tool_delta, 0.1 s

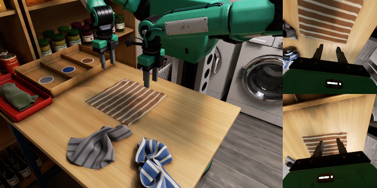R -152 433 843, 1 100 0, 59 0 81, 45. L 33 432 692, 0 100 0, 59 0 81, 46. Base. Camera 551, 0 58 81, 100 1 0

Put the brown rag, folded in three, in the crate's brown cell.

R497501506500500500501 L500501506 B500500500
